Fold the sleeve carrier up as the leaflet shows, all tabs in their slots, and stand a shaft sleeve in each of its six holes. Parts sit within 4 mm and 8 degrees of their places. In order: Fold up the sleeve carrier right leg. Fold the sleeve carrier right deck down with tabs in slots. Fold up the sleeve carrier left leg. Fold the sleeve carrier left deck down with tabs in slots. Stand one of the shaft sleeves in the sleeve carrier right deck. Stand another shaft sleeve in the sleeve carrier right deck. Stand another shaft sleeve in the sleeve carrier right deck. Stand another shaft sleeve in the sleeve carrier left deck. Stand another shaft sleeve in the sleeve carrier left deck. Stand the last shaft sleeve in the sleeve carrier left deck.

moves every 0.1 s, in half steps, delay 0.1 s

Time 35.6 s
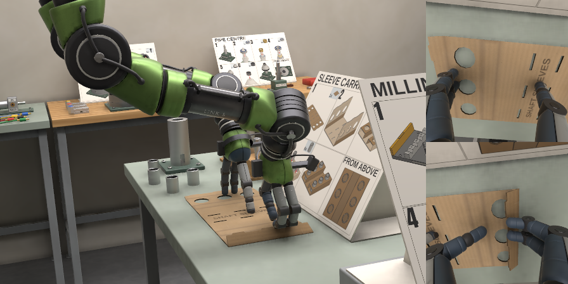C512 R526604541500600500528500404028t500476629i512521630m488522630e454517505 L509605589501600501527501404126t500576645i512427646m488427646e427512603

R511508469509500503500i500509503 Lt500495502
R511514469517500507500t500496500i500512503m500512503
R507522477524500509500t500494500i500518504m500518504 Lt500494502i500503502m500506503
R506528486528500508500i500519505m500520505
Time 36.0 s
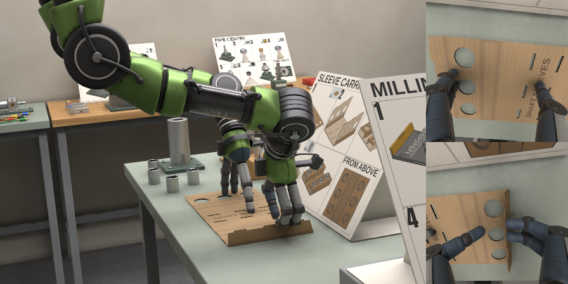C512 R527603537498600507528507404034t500471630i512523627m488523627e455516504 L509605589501600501527501404126t500576645i512427647m488427647e427512603

R503530495523500507500t500497500i500520506m500520506
Ri500516507m500516507
R500524506
Ri500500502m500500502
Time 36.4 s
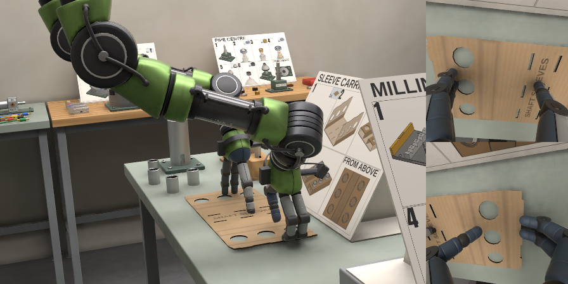C512 R527606536495599516527516405058t500469630i512543632m488544632e458516503 L509605588501600501527501404126t500574646i512425647m488425647e426513603

Ri500496501m500496501
Ri500492501m500493501
R501504497501498502500i500490500m500490500 Lt500496502
R504498492498498501500i500487499m500487499 Li500505501m500508502
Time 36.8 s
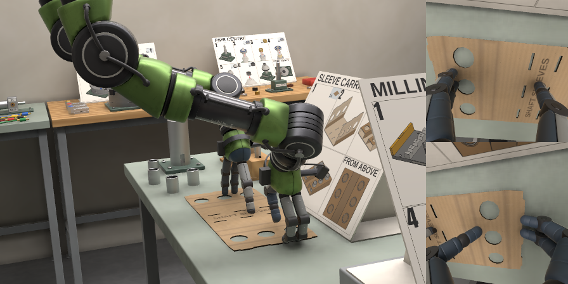C512 R527606536496599516527516405057t500469630i512542633m488543633e458516503 L509605588501600501527501404126t500575645i512425647m488425647e426512603

R506490486i500486498m500486498
R509484476503500501500i500486497m500486497
R511486474507500502500i500487496m500487497 Lt500496502
R511496474509500503500i500491497m500491497 Lt500496502i500505502m500508503
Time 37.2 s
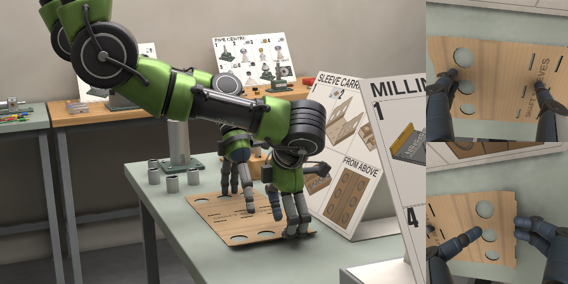C512 R528604533495599516528517405043t500469630i512529631m488529631e458516502 L509605589501600501527501404126t500575645i512426646m488426646e426512603

R509508481509500503500i500496498m500497499 Lm500508503
R505518490509500503500i500503500m500503500
R504522499i500505501m500505501
R501518504
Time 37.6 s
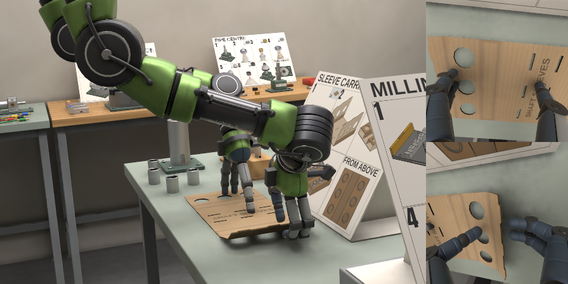C512 R528605531494598521528522406041t500469630i512527630m488527630e460515501 L509605589501600501527501404126t500575645i512426646m488426646e426512603

R501512504
hold
Lm500508504
hold
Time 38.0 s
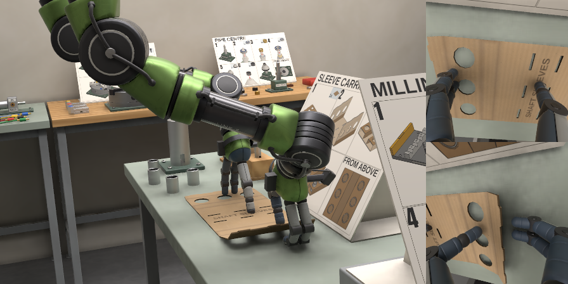C512 R528607532494597521527522406044t500469630i512530630m488530631e462515501 L509605589501600501527501404126t500575645i512426646m488426646e426512603

hold
R502504506498500501500t500502500i500499500m500499500 Li500504502m500508503
R501506510496500499500t500506498i500496499m500496499
R498508515491500499500t500505500i500495500m500495500
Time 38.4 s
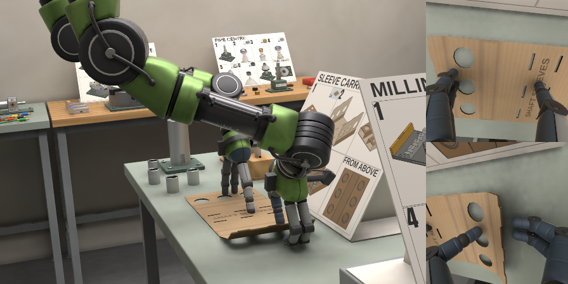C512 R528607532494598521528522406042t500470629i512529630m488529631e462515502 L509605588500600501527501404126t500575646i512426647m488426647e426512603

R498508515486500496500t500505500i500495500m500495500
R499510511479500494500t500501500i500499500m500499500 Lm500508502
R500512508472500492500t500507497i500495498m500495498
R501514504467500489500t500511495i500492497m500491497
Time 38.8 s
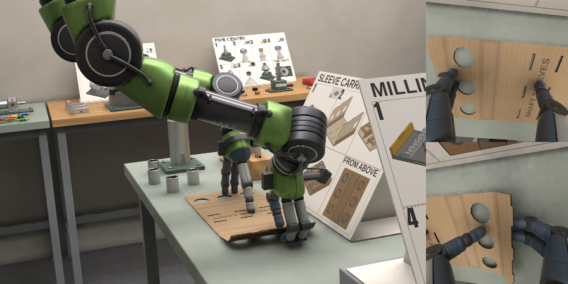C512 R528608534497599511528511405032t500475628i512525630m488525630e459516503 L509605588501600501527501404126t500575645i512426647m488426647e426512603

R503516501465500490500m500492497
R502516499465500490500t500504500i500496500m500496500 Li500503502
R503514501470500492500t500499503
R503512501472500492500t500497504
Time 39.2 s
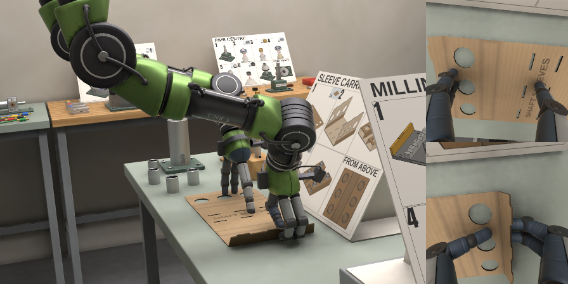C512 R528609534502600492528492404018t500485624i512521629m488520629e456516505 L509605588501600501527501404126t500575645i512426647m488426646e427512603

R503512501475500493500t500495505i500499501 Lm500507503
R501510504477500494500m500499500
R501508504480500496500t500493506i500499500 Li500504501
R500506508482500495500m500499500
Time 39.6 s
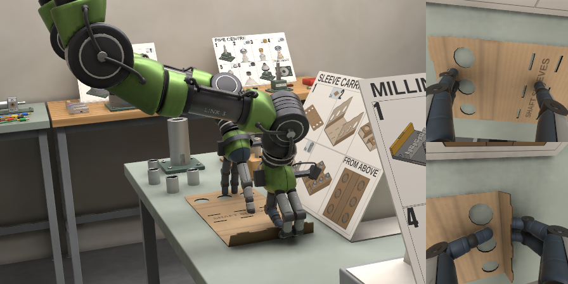C512 R528609534506598480528479406018t500486623i512521631m488521630e454516506 L509605588501600501527501404126t500575646i512426647m488426647e427512603

R501504510484500495500i500500499m500500499
R498502513486500496500 Li500504501
R498498515489500497500m500500499
R497498518i500499500
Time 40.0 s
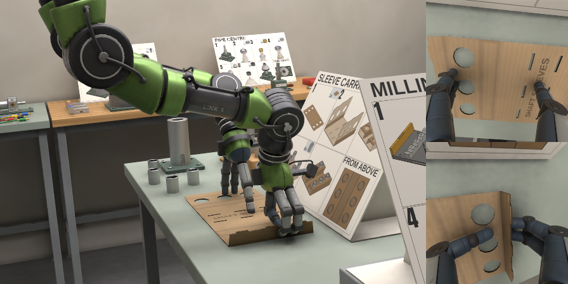C512 R527608535509596472527471408020t500486625i512523631m488523631e453517507 L509605588501600501527501404126t500575646i512426647m488426647e426512603

R496496520
R494496523505500503500
R494498523514500506500m500497499
R496500520526500509500
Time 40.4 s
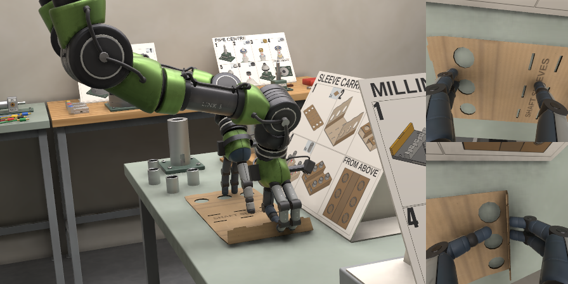C512 R526606538508596473527472408027t500482628i512526632m488526632e453517507 L509605588501600501527501404126t500575646i512426647m488426647e426512603

R495504518533500511500
R497506518540500513500 Lt500496501
R497506518541500512500i500492497
R498506515535500510500t500503498i500489496m500489496 Lt500497501i500504501
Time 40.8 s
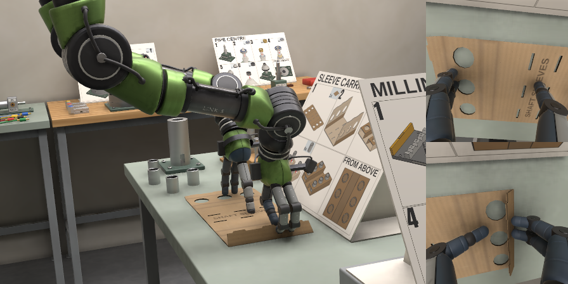C512 R526607540503600492528492404034t500479629i512530633m488530633e454517506 L509605588501600501527501404126t500575645i512426646m488426647e426512603

R499506511523500507500
Rt500496500i500496499m500497499
Rm500501501
Lt500496502
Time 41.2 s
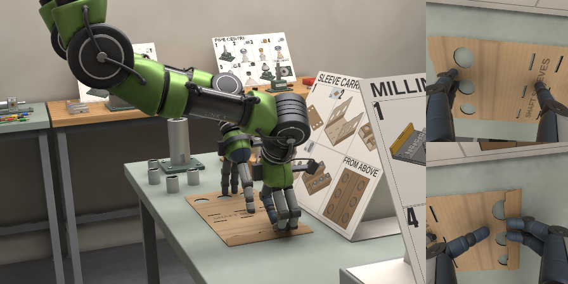C512 R525607542500600502528502404028t500477629i512522630m488522630e455516505 L509605588500600501527501404126t500575645i512427646m488426647e427512603

R502504499503500501500t500498501i500501501m500502502 Lm500507502
Ri500501501 Li500503502
Rm500503501 Lt500496503
R504502499500500500500m500503502 L504502499500500500500i500503502
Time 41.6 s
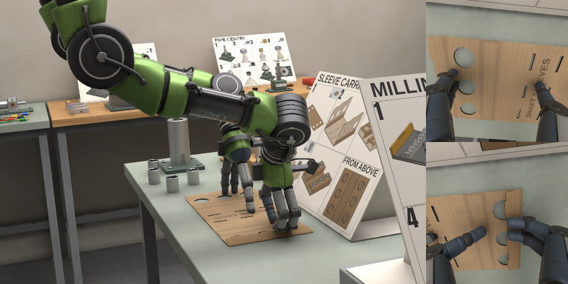C512 R525607542500600502528502404030t500475630i512523630m488522630e455516505 L509605589500600501527501404126t500576645i512426647m488426646e427512603

Ri500502501
Rm500503502 Lt500496502
Lt500497501i500503501
Ri500501501 Lm500505502
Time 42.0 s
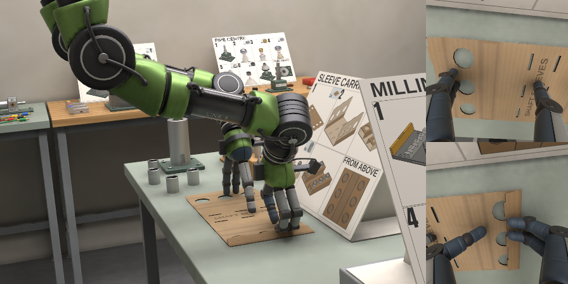C512 R526607542500600502528502404031t500475630i512524630m488523630e454517505 L510604588500600500527500404126t500574647i512427647m488429647e426513603

Lt500498500
R496504499 L496508501m500503502
R492506500503500501500i500500501 L492518502505498503500t500499500i500501500m500502501
R489506499505500503500 L489526504508496504500t500499500
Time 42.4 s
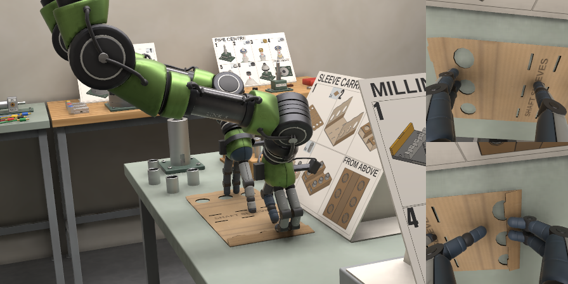C512 R526606542500600502528502404032t500475630i512524631m488524631e454517505 L510604588500600501527501404126t500574646i512427647m488429648e426512603

R487506500 L487534504509496503500m500501500
L485540505509496503500
R496500499498500501500 L484540503m500500501
R499496498494500500500i500499500m500500501 L484540503i500499500m500499500
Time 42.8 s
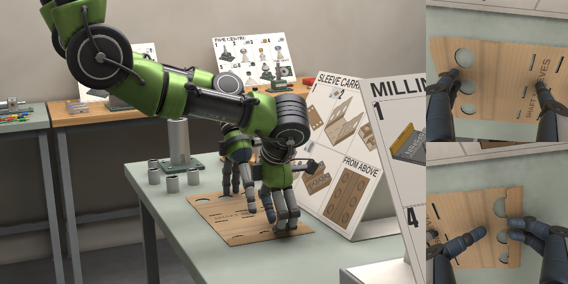C512 R525607542499600503528503404032t500475630i512524631m488525631e454516505 L510605589501600503527502404126t500577644i512428647m488429647e427512603

R503494491 Lt500496502
R506494486m500499500 Lm500499499
R506496479 Lt500495502m500498499
R509498476504500501500t500498500i500503500m500502500
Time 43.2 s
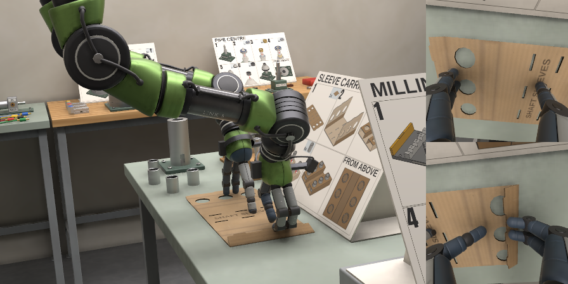C512 R525605540500600500528500404031t500475630i512523631m488525631e453517505 L510605589501600502527502404126t500576645i512427647m488428647e427512603

R509502474512500505500m500502499 Lt500495503i500499500
R510506478519500507500t500495500i500506500m500504499 Lt500495503m500498500
R507510487525500507500t500494500i500508500m500505499 Lt500494503i500499499m500498500
R505512496525500507500i500505500m500504500 Lm500497500
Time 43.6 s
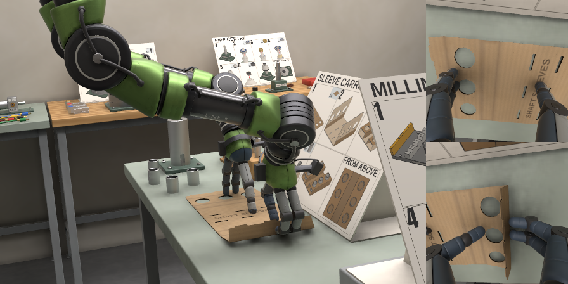C512 R526606537497600509528509404040t500471630i512528631m488528631e455516504 L510605588501600502528502404126t500576645i512426647m488427647e427512603

R503510501518500505500i500502500
hold
Lm500498499
Lt500494503
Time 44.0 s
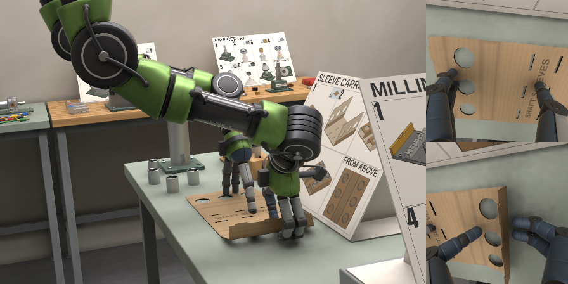C512 R526607537495598517528518406045t500468630i512531631m488530631e458516503 L510605588501600502528501404126t500576645i512426646m488426647e427512603

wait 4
R501502502 Li500500501
hold
hold
Lt500493502
hold
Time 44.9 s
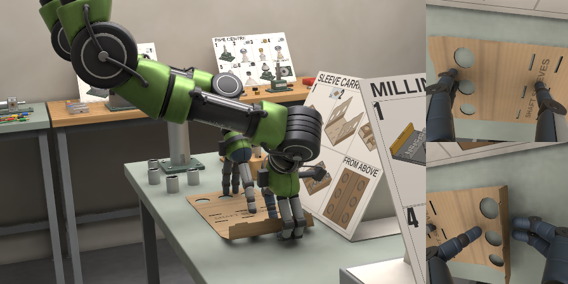C512 R526607537495598517528518406045t500468630i512531631m488530631e457516503 L510605588501600501528501404126t500576645i512426647m488426647e426512603

hold
R504502511503500503500 Lt500493503m500499499
R505502524508500504500 Li500501500
R502502539509500503500
